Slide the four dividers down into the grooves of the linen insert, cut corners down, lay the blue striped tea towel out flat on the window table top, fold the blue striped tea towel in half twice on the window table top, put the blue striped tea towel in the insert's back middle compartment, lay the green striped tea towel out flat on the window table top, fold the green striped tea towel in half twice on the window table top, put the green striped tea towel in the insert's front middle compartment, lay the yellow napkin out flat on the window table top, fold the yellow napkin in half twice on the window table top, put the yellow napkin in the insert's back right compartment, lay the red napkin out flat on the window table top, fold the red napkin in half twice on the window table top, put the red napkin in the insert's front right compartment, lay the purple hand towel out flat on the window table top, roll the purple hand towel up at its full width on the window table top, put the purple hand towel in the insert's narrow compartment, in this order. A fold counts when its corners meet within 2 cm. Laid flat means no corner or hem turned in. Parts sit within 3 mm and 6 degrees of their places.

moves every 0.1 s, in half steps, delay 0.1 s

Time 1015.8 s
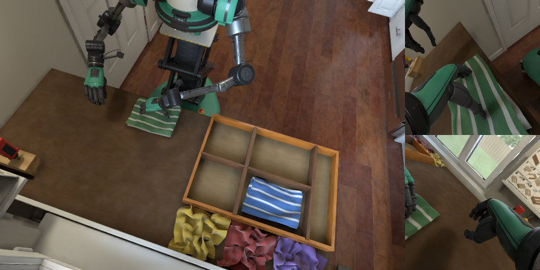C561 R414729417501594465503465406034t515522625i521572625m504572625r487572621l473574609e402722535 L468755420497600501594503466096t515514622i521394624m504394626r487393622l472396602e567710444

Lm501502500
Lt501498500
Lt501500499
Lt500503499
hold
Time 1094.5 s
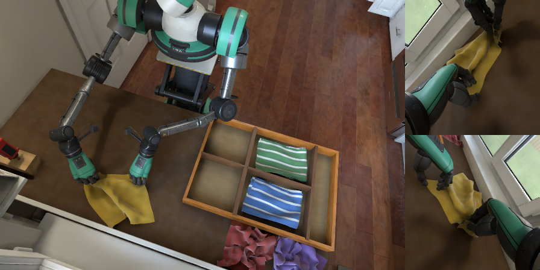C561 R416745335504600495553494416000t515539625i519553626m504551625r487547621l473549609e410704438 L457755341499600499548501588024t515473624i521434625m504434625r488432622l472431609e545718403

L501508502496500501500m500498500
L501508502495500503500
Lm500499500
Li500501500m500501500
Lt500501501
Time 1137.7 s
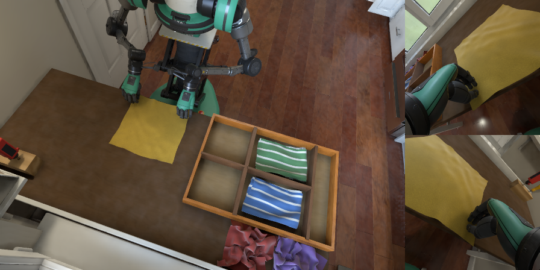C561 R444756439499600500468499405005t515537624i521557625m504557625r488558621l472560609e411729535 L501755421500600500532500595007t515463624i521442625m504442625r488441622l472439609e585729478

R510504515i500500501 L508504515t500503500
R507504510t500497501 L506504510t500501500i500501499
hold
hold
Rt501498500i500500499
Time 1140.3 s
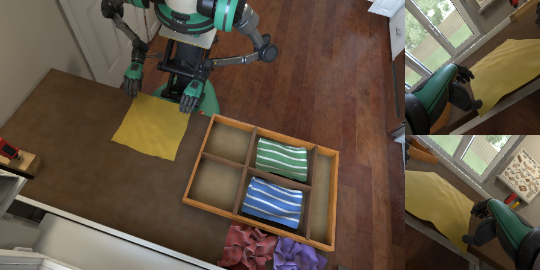C561 R445747443493587452483451414060t515509625i521584625m504584625r488585622l473587610e404718558 L504746424477587457537549579060t515490624i521416625m504416625r488416622l473413609e604718493

R496494505467490505500 L506494502469510514500
R496494505467490505500 L506496502468510516500
R496496505465490507500 L507496504468508516500e496498557
R497502512465492507500e529496537 L510502509468508516500e494498552
R498508522467492505500e499484518 L513506518468508516500
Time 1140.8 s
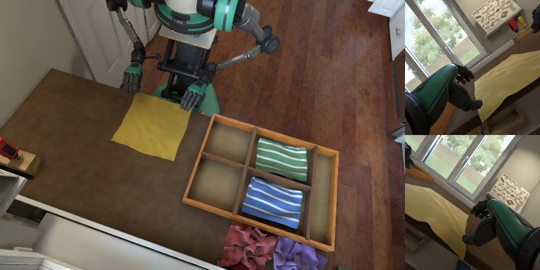C561 R444745444494568427493427432060t515509625i521584625m504584625r488585622l473587610e409715569 L505744424462568438535573559060t515490625i521416625m504416625r488415622l473413609e607715505

R500510531466492503500e471476500 L516510525470508517500
R504512538465490500500e463476490 L518512532472510519500
R505512541463490500500 L519514535471510521500
R506514543465490500500 L520514539471510521500
R506524537466492501500 L517524534472508519500
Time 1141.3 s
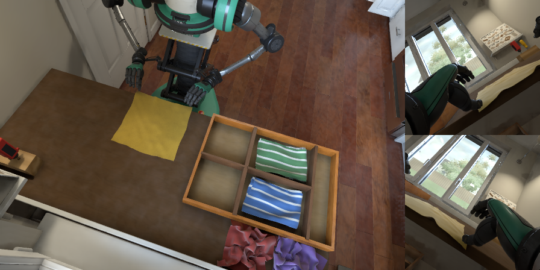C561 R445747452499543410499410457060t515509625i521584625m504584625r488585622l473587610e404710570 L509747432447543427526590535060t515490625i521416625m504416625r488415622l473413609e611710504

R505540526469494500500 L512540524474506518500
R504548514475498499500 L506548514481504515500
R503544505484500499500 L503546505487502511500
R502536501490500499500 L499536502491500508500
R502526501492500500500 L498526501495500505500
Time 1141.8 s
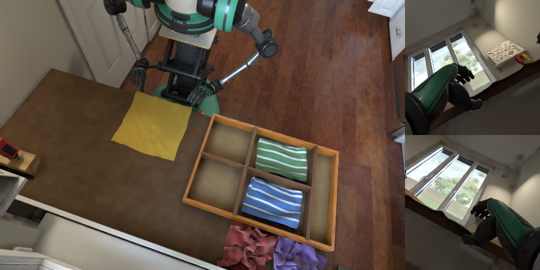C561 R446756457503523403500403477060t515509625i521584625m504584625r488585622l473587610e407716565 L511756437440523423515597517060t515490625i521416625m504416625r488415622l473413609e606717500

R502516501 L499516502497500503500
R500508500
L500502500
hold
hold
hold
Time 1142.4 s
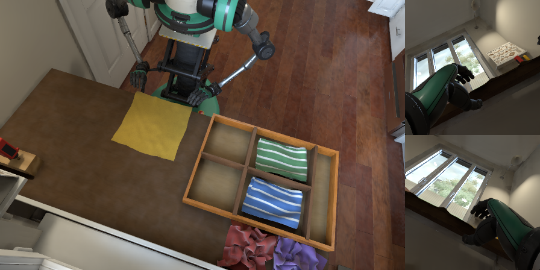C561 R447759457503521402500402479060t515509625i521584625m504584625r488585622l473587610e409719563 L511759437439520423513598515060t515490625i521416625m504416625r488415622l473413609e603720500

hold
L502500499
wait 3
R499498498 L499498496
R497498495 L496496493
R494496490 L495494488
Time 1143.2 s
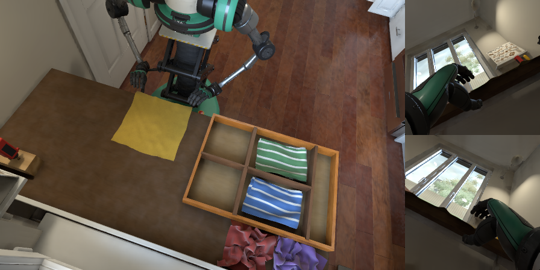C561 R447759457503521402500402479060t515509625i521584625m504584625r488585622l473587610e409719563 L511759437440520423513598515060t515490625i521416625m504416625r488415622l473413609e603720500

R494494486 L494494486
R492490483 L492492483
R493490481 L490490483
R495490482 L491488481
R494488484498500499500 L493486481
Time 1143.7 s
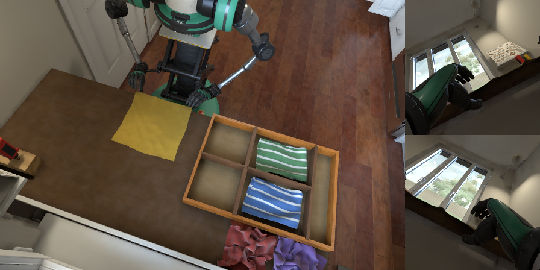C561 R445757454503521402500402479060t515509625i521584625m504584625r488585622l473587610e408720562 L509757433439520423513598515060t515490625i521416625m504416625r488415622l473413609e602720498

R497484489e499500502 L495482488
R498480493e498494508 L497480495
R500476500 L500476500
R498474501 L500474500
R499476502 L500474500
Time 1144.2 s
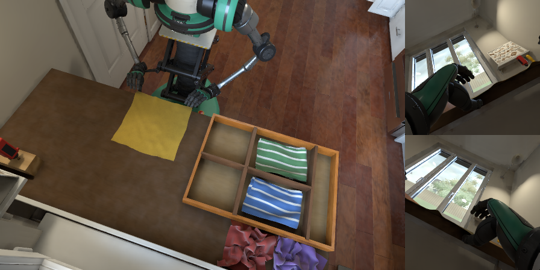C561 R444752451503520402500402480060t515509625i521584625m504584625r488585622l473587610e407718563 L508752430440520423513598515060t515490625i521416625m504416625r488415622l473413609e604718497

R500478500 L498476499
R501480498 L500480500
R499482498 L501484498
R499488496 L499488496
R497496495 L497494495
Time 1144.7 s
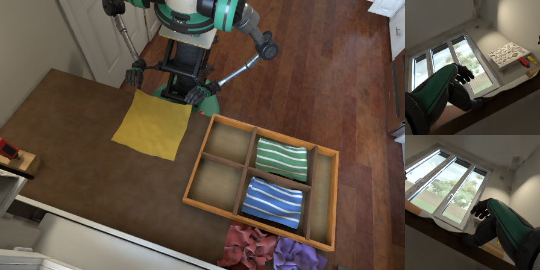C561 R444747451503520402500402480060t515509625i521584625m504584625r488585622l473587610e405716563 L508747430440520423513598515060t515490625i521416625m504416625r488415622l473413609e606717497

L499498496
hold
hold
hold
R502502501t500506500i500495500m500495500r500495500l500496500 L499502502t500495500i500505500m500505500r500505500l500504500
R502504501 L499506502
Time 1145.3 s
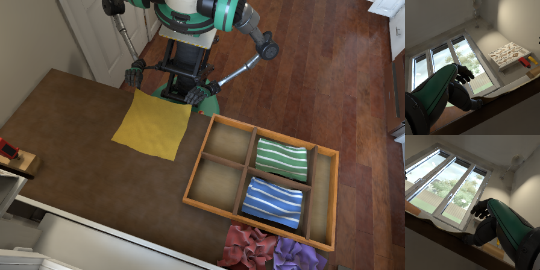C561 R444747450503520402500402480060t515509625i521584625m504584625r488585622l473587610e405716563 L508746429440520423513598515060t515490625i521416625m504416625r488415622l473413609e606717496

R500506500t500505500i500495500m500495500r500495500 L502508501t500495500i500505500m500505500r500505500l500503500
R500508500t500504500i500495500m500495500r500495500l499497500 L502510501t500496500i500505500m500505500r500505500l500503500
R500508500t500504500i500495500m500495500r500495500l499497500 L501508502t500496500i500505500m500505500r500505500l500503500
R502508501t500504500i500495500m500495500r500495500l500497500 L499508502t500496500i500505500m500505500r500506500l500503500
R502508501t500504500i500495500m500495500r500495500l500497500 L501508502t500496500i500505500m500505500r500506500l500503500
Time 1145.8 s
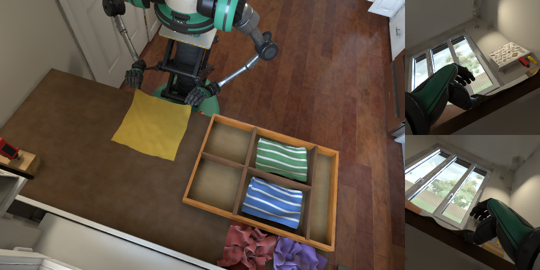C561 R444749450503520402500402480044t515517625i521576625m504576625r488576622l472581610e406717563 L508749430439520423513598515044t515483625i521424625m504424625r488424622l473420610e605717497

R502508501t500504500i500495500m500495500r500495500l500497500 L502508501t500496500i500504500m500505500r500506500l500503500
R499506502t500505500i500495500m500495500r500495500l500497500 L502508501t500496500i500504500m500505500r500506500l500503500
R499506502t499505500i500495500m500495500r500495500l500497500 L502508501t500495500i500504500m500505500r500506500l500503500
R499508502t499505500i500495500m500495500r500495500l500496500 L502510501t500495500i500504500m500505500r500506500l500504500
R501508502t500506500i500495500m500495500r500495500 L502510501t500495500i500504500m500505500r500506500
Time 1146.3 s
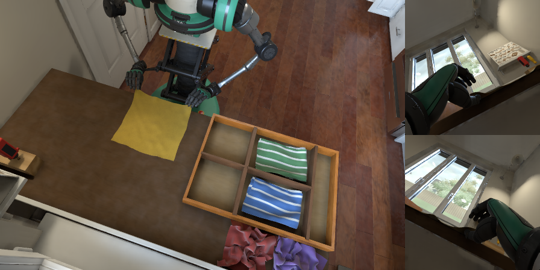C561 R444751451503520402500402480030t515523625i521568625m504568625r488568622l473576610e407718562 L508751430440520423513598515031t515477625i521431625m504432625r488433622l473424610e604718497

R501508502t500506500i500495500m500495500r500495500l500496500 L502510501t500495500i500504500m500505500r500506499l500504500
R502508501t500506500i500495500m500495500r500495500l500496500 L499508502t499496500i500504500m500505500r500506499l500504500
R500508500t500505500i500495500m500495500r500495500l500496500 L499508502501500498500t499496500i500504500m500505500r500506500l500505500
R500508500t500506500i500495500m500495500r500495500l500495500 L502508501t500496500i500504500m500505500l500505500
R500504500502500501500t500506500i500495500m500495500r500495500l500495500 L502506501t500496500i500505500m500505500r500505500l500506500
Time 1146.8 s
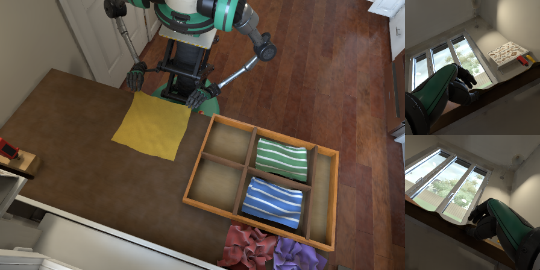C561 R444753451503520402500402480013t515532625i521560626m504560625r488560622l473570610e407719562 L508753430440520423513598515014t515468624i521437625m504440625r488443622l472431610e604719496

Rt500506500i500494500m500495500r500495500l500494500 Lt500497500i500505500m500505500r500506500l500506500
Rt500506500i500494500m500495500r500495500l500494500 Lt500497500i500505500m500505500r500505500l500506500
Rt500506500i500494500m500495500r500495500l500494500 Lt500496500i500505500m500505500r500505500l500506500
Rt500507500i500494499m500495500r500495500l500494500 Lt500496500i500505500m500505500l500506500
Rt500508499i500494498m500495500r500495500l500494500 Lt500496500i500505500m500505500l500506500
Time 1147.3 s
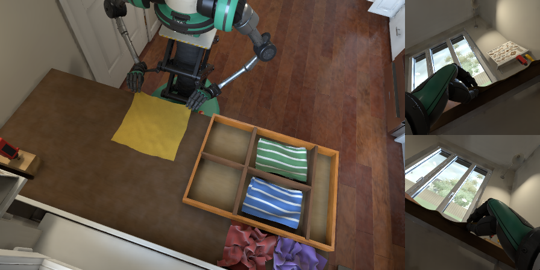C561 R444754451503521402500402479000t515539625i521553626m504552626r488552622l473561610e407719562 L509754430440521423514598515001t515462624i521445626m504448626r488451622l472440610e604719496

Rt501509497i499493498m500498499l500492500 Lt500495500i500506499l500506500
Rt502522492i498486495m501493497l500492499 Lt500493499i500507498m500503499l501506499
Rt504532486i497481492m501491495 Lt500494499i500503499l501505499
Rt504535485i498481491m501490495 Lt501485495i499509497m500506497
Lt502475489i498514494m501509495
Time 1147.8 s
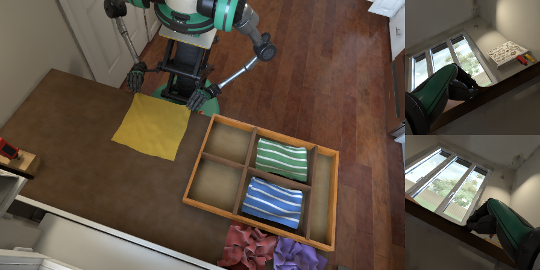C561 R444754451503521402500402479000t514542626i522549625m504550626r488547622l472549609e407719562 L509754430440521423514598515000t515461626i522447626m504450627r488453622l473450609e604719496

Lt504468485i498519492m501511494
Ri498481491 Lt504469485
hold
hold
hold
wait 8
